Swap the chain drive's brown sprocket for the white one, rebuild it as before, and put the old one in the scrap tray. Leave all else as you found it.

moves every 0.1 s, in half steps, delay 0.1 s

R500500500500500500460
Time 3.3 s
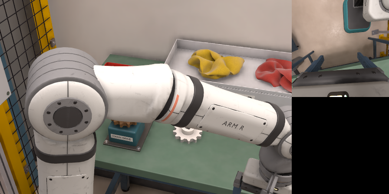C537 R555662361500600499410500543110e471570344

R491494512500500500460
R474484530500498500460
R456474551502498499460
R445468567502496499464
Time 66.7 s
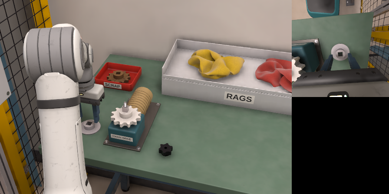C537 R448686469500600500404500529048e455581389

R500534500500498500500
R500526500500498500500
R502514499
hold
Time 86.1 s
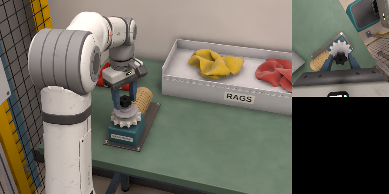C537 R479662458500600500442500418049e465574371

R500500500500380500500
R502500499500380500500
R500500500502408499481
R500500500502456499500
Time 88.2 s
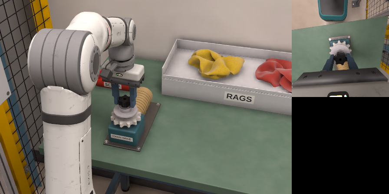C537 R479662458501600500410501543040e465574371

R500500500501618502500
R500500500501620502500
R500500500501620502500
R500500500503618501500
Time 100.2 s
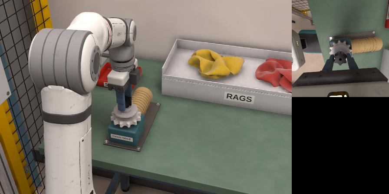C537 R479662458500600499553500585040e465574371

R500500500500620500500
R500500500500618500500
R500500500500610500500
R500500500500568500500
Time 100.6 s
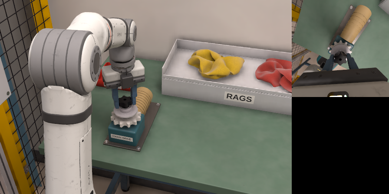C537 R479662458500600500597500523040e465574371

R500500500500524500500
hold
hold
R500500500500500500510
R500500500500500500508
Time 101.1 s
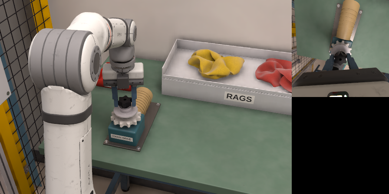C537 R479662458500600500600500503041e465574371

hold
hold
R500498500500492500500
R500498500500450500500
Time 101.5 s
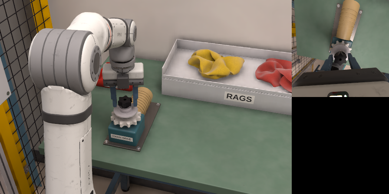C537 R479663458500600500600500504049e465574371

R500500500500406500500
R500500500502386499500
R500500500502382499500
R499498498500382500500
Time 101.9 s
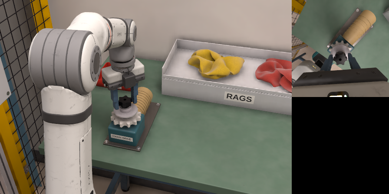C537 R480663458500600500582500558049e465574371

R500500500500382500500
R500500500500382500500
R502500499500382500500
R500500500500382500500
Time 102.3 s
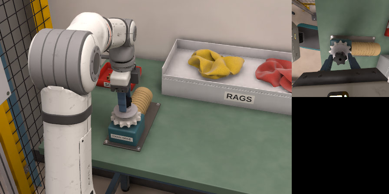C537 R479662458500600500495500600049e465574371

R500500500500382500500
R500500500499382498500
R500500500500382500500
R500500500500382500500
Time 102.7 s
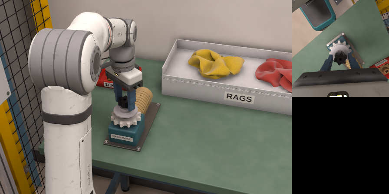C537 R480663458500600500419500558049e465574371

R500498500502382499500
R499498498502382499500
R499500498500382500500
R500500500500382500500
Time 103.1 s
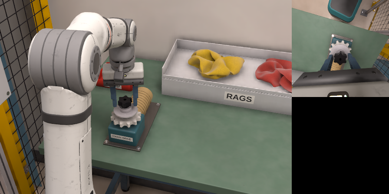C537 R479662458500600500401500484049e465574371

R501500502500382500500
R500500500502382499500
R500500500502382499500
R500498500499382498500
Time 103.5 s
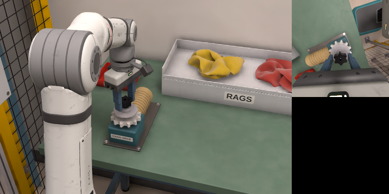C537 R479663458500600500451500413049e465574371

R500500500499382498500
R500500500500382500500
R501500497500382500500
R500500500502382499500
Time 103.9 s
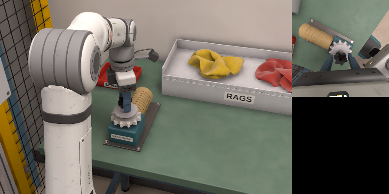C537 R479663458500600499537499407049e465574371

R500500500500390500482
R500498500500432500500
R500500500501476502500
hold
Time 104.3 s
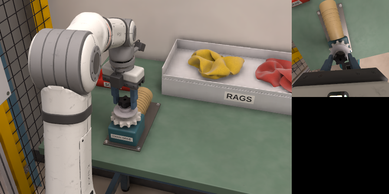C537 R479662458500600500590500457043e465574371

R500500500500500500500
hold
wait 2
R500500500500546500500
R500500500500590500500
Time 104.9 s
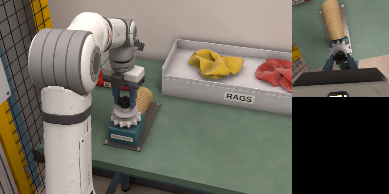C537 R479662458500600500591500458040e465574371

R500500500500604500500
R500500500500606500500
R500500500500606500500
R500500500500606500500
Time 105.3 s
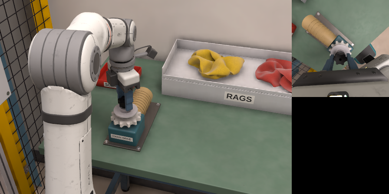C537 R480662458500600500539500408040e465574371

R500500500500606500500
R500500500500606500500
R500500500501606502500
R500500500501606502500
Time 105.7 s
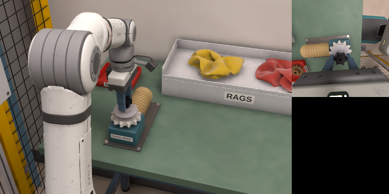C537 R480663458501600500461500408040e465574371

R500500500500606500500
R500500500498606501500
R500500500498606501500
R500500500501606502500
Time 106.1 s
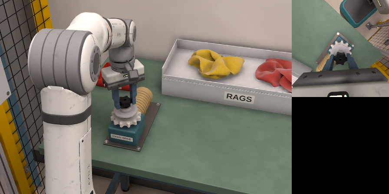C537 R480663458501600500407501464040e465574371

R500500500501606502500
R500500500501606502500
R500500500499606503500
R500500500501606502500
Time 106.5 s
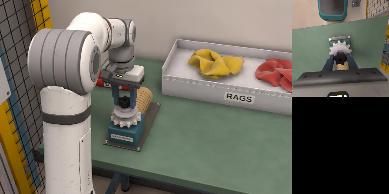C537 R479663458501600500409501542040e465574371

R500500500501606502500
R500500500501606502500
R500500500501606502500
R500500500501602502500
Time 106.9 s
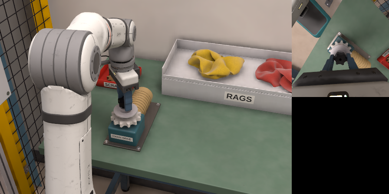C537 R479663458501600499467501594040e465574371

R500500500500584500500
R500500500500564500500
R500500500500556500500
R500500500500554500500
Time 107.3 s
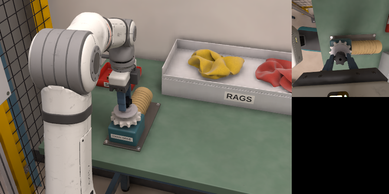C537 R479663458500600500530500596040e465574371

R500500500500554500500
R500500500500552500500
R500500500500540500500
R500500500500490500500
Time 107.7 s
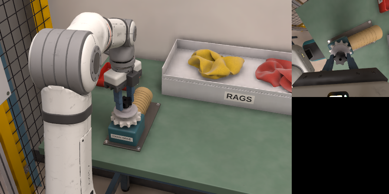C537 R479663458500600500566500575040e465574371

hold
hold
hold
hold
R500500500500496500522
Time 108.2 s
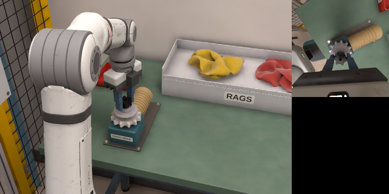C537 R479663458500600500561500579040e465574371

hold
hold
hold
hold
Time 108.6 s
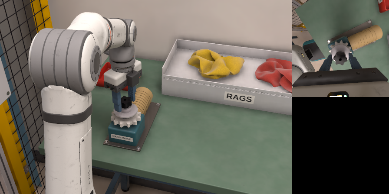C537 R479663458500600500560500580058e465574371

R500498500500500500500
R500492500
R500470500
R499446498500496500500
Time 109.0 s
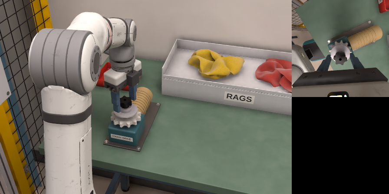C537 R479662458500600500560500580062e465574371

R498424489501476502500
R497416480500452500500
R496432467502424499500
R494454459500402500500
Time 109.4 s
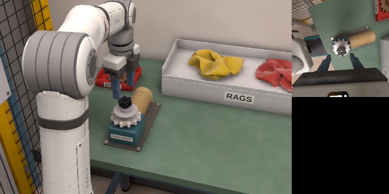C537 R479647456500600500544500590062e464572366

R494466457500392500500
R494472457500390500500
R494478457499390498500
R494480457499392498500
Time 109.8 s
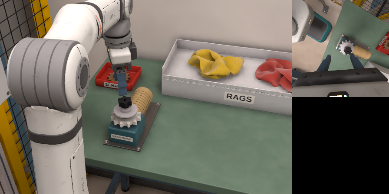C537 R478638445500600500458499591062e462570353

R494482459500398500500
R494486464500410500500
R496490474500432500500
R498494485500456500500
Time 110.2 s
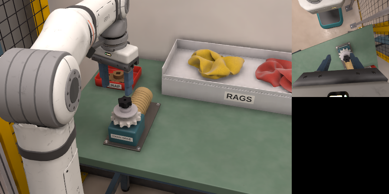C537 R476635438500600501411500546062e461569346

R500498493500480500500
hold
hold
hold
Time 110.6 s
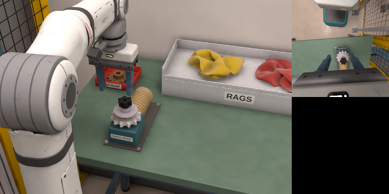C537 R476634435500600501404500528062e460569344

hold
hold
hold
hold
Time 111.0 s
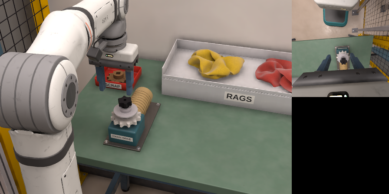C537 R476634436500600501404500528062e460569344

hold
hold
hold
hold
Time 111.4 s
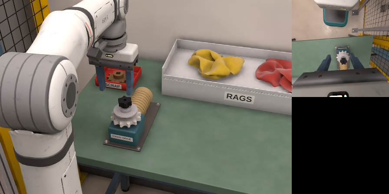C537 R476634436500600501404500528062e460569344

done
